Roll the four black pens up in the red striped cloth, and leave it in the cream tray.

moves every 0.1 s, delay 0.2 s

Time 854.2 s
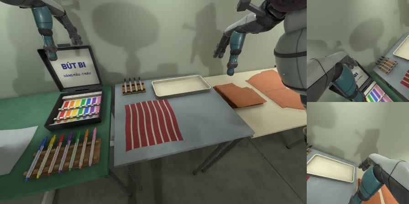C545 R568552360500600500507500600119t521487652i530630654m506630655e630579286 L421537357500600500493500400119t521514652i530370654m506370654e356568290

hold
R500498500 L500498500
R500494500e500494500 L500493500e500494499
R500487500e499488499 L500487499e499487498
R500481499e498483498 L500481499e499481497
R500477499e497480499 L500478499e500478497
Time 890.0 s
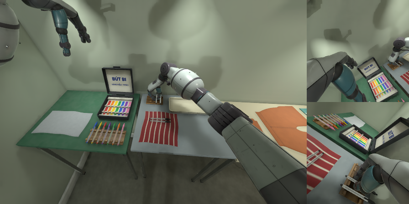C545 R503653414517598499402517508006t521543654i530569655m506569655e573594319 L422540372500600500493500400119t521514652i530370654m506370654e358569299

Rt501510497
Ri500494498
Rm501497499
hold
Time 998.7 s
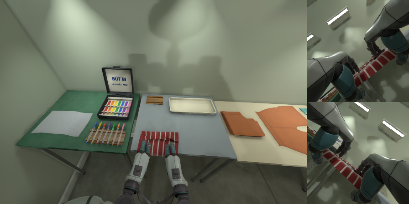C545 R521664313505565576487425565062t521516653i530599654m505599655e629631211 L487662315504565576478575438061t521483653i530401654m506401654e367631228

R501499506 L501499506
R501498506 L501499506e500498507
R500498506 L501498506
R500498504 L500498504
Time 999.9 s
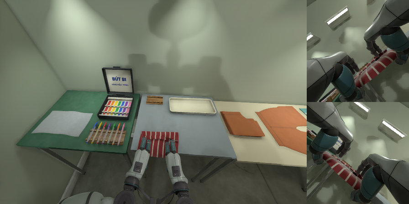C545 R521661314505565576487425565062t521516653i530599654m505599655e629631212 L487660317505565576478575438061t521483653i530401654m506401654e366630230

R500494497 L500495497
R499494499 L500495498
R500494500 L500495499
R500494500 L500495499
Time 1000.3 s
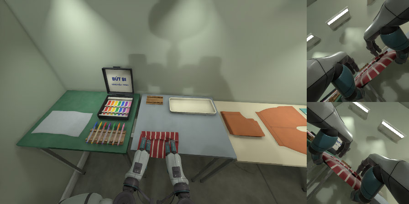C545 R521658313505565576487425565062t521516653i530599654m505599655e630630212 L487658316505565576478575438061t521483653i530401654m506401654e366630230

R500494499 L500495498
R500494499 L501495498
R500494500 L501495499
R500494500 L500494500
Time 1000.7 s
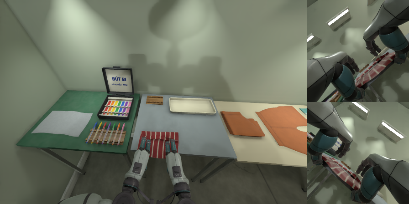C545 R521656313505565576487425565062t521516653i530599654m505599655e630630212 L487656316505565576478575438061t521483653i530401654m506401654e366630229

R499494500 L500494501
R499494500 L500495500
R500494500 L501495500
R500494500 L500495500
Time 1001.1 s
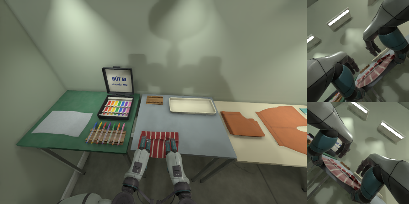C545 R521653313505565576487425565062t521516653i530599654m505599655e630630212 L487653316505565576478575438061t521483653i530401654m506401654e366630230

R500496499 L500496500
L500498500
R500500500
Re501500504
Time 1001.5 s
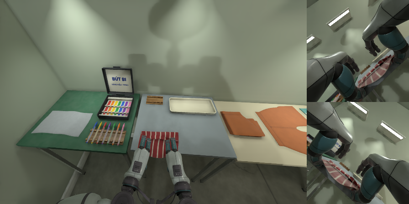C545 R521652313505565576487425565062t521516653i530599654m505599655e630630212 L487652316505565576478575438061t521483653i530401654m506401654e366630230

hold
hold
hold
hold
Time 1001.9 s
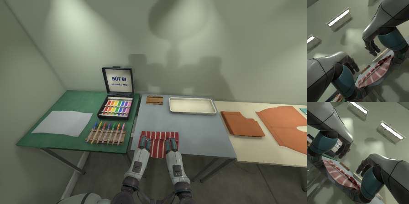C545 R521651313505565576487425565062t521516653i530599654m505599655e630630212 L487651316505565576478575438061t521483653i530401654m506401654e366630230

hold
R501503497t500503500i499499500m500498500 L499503498t500497500i500501500m500501500
R501505495t500506500i499495500m500495500 L498506495t500494500i500505500m500505500
R501506494 L498507494e497497499
R501505495t500505500i500495500m500495500 L498506494t500495500m500505500
R501505496t500504500i500495500m500495500 L499505496i500504500m500505500
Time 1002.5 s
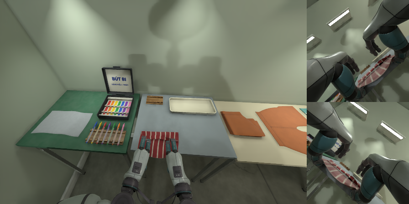C545 R521653312505565576487425565056t522520653i530596654m505596655e631629211 L487653314505565576478575438055t522479653i530404654m506403654e365629229

R501505496i500495500m500495500 L499505496t500497500m500505500
R500504496t500503500i500495500m500495500 L499504497t500497500i500504500m500505500
R501504496t500503500i500495500m500495500 L498504497t500497500i500503500m500505500
R501504497t500503500i500495500m500495500 L498504497t500497500i500503500m500505500
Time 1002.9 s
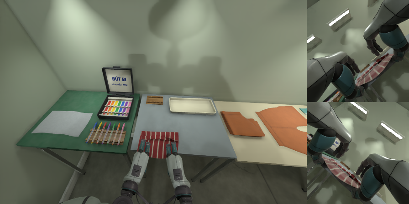C545 R522655310505565576487425565045t522524653i529590654m505590655e631629210 L486655313505565576478575438046t522475653i530408654m506410654e365629228

R501504497t500503500i500495500m500495500 L498504497t500497500i500503500m500505500
R500504498t500504500i500495500m500495500 L499503498t500497500i500503500m500505500
R501503498i500495500m500495500 L500502498t500497500i500503500m500505500
Rt499504500i500495500m500495500 Lt500497500i500503500m500505500
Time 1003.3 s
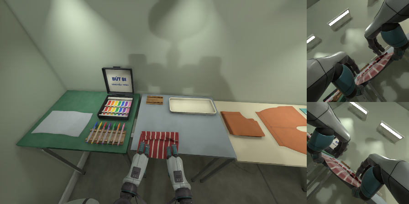C545 R522656308505565576487425565036t522528653i529584654m505584655e631629209 L485657311505565576478575438037t522472653i530412654m506416654e364629227

R500500499t499504500i500495500m500495500 Lt499497500i500503500m500505500
Rt500504500i500495500m500495500 Lt499496500i500503500m500505500
Rt500504500i500495500m500495500 L500499500i500503500m500505500
Rt500504500i500495500m500494500 Lt500496500i500503500m500505500
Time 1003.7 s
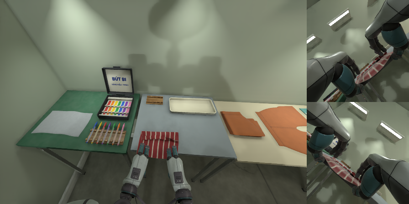C545 R522657308505565576487425565025t521532653i529578655m505578655e631629209 L486657311504565576478575438029t522469653i530416654m506422654e364629227

Rt500504500i500495500m500494500 Lt500496500i500503500m500505500
Rt500504500i500495500m500494500 Lt500496500i500503500m500505500
Rt500505500i500495500m500494500 Lt500496500i500503501m500505500
Rt500505500i500495500m500494500 Lt500496500i500503501m500505500
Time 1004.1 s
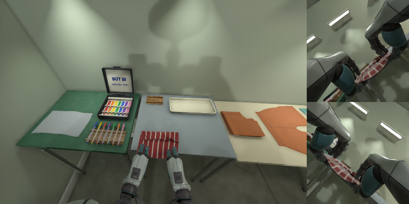C545 R522657308505565576487425565014t521536653i529572655m505571655e631629209 L486657311505565576478575438020t521464653i530419654m506428655e364629227

Rt500505500i500494500m500494500 Lt500496500i500504500m500505500
Rt500505500i500494500m500494500 Lt500496500i500506500m500505500
Rt500505500i500494499 Lt500496500i500506500m500505500
Rt500505500i500495499 Lt500496500i500505500m500505500
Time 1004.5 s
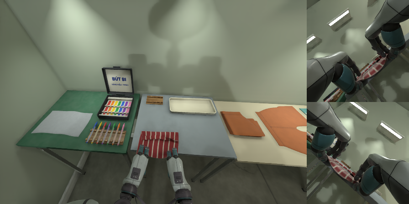C545 R522657308505565576487425565002t522542653i529566655m505564655e631629209 L486657311505565576478575438010t521459653i529423655m506434655e364629227

Rt500505500 Lt500496500i500506500
Rt500506500 Lt500496500i500506500
Rt500507499 Lt500496500i500506500
Rt500503499 Lt500496500i500507499
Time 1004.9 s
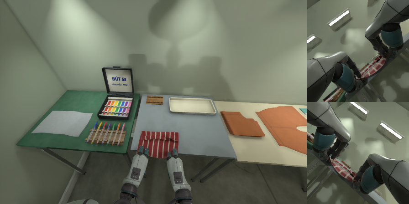C545 R522657308505565576487425565000t522545654i529563655m505561655e631629209 L486657311505565576478575438000t522455653i529430655m506439655e364629227

Rt501510497i500492497m501497498 Lt500496500i500507499
Rt501517494i500487495m501495497 Lt500495500
Rt502522492i499484494m501494496 Lt500493500
Lt500492498i500507498m500502499
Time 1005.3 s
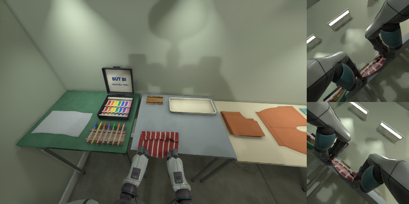C545 R522657308505565576487425565000t522547654i530563655m506560655e631629209 L486657311505565576478575438000t522453654i530435655m506439655e364629227

Lt501484495i499512496m500504498
Lt502477491i499517493m501507496
hold
hold
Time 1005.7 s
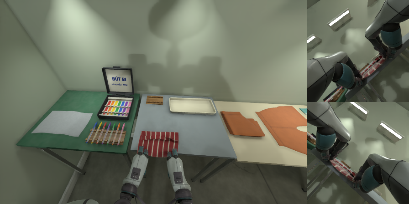C545 R522657308505565576487425565000t521547654i529562655m506560654e631629209 L486657311505565576478575438000t521452654i530436655m506440655e364629227

hold
hold
hold
hold
hold
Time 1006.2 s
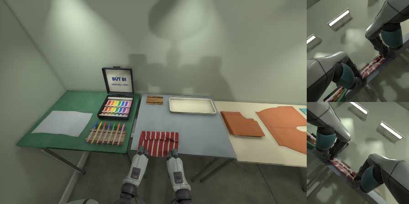C545 R522657308505565576487425565000t521547654i529562655m506559654e631629209 L486657311505565576478575438000t521451654i530436655m506440654e364629227

hold
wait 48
R501496502498500501500 L500496501498500500500
R501492504496500501500 L500492503495500500500
R501487507493500501500 L500486505492500500500
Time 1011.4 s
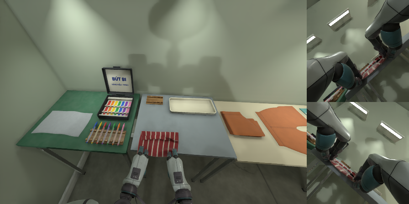C545 R522657308505566575488426566000t521547654i529562655m506559654e631629209 L486656311504565576478574437000t521451654i530436655m506440654e364629227

R500484509490500501500 L501483507490500501500
R501482511488500501500e502499519 L502482509488500501500e501499518
R501483512487500501500 L502482510487500501500
R501484514487500501500 L501483512487500501500
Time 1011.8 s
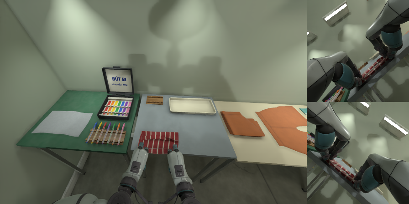C545 R522651311504575566488434575000t521547654i529562655m506559654e632628214 L486651313504575566477565427000t521451654i530436655m506440654e364628231

R500484515487500501500 L501485512487500501500
R501485515487500501500 L500490510490500501500
R501490511490500500500
hold
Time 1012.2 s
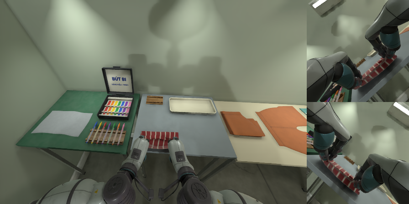C545 R523645317503586551489449585000t521548654i529562655m506559654e631628223 L486645317503585552477551418000t521451654i530436655m506440654e366629240

R500499501 L501500499
hold
hold
hold
